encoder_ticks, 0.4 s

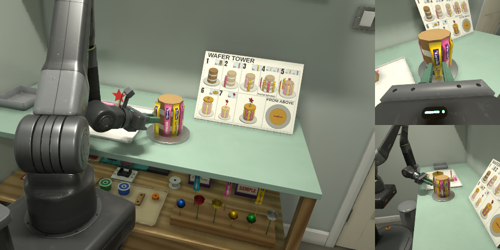R joints -30 52 119 51 -66 -8, 512 29 94, 90 -31 -31, -32 -95 0, 23. Torso joints 430. Base. Camera -304 -429 561, 82 33 -46, 41 -91 9
1708,2639,3402,2633,1292,1962,23,430,0,0,2048

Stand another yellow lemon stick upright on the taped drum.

1718,2643,3392,2624,1298,1959,18,430,0,0,2048
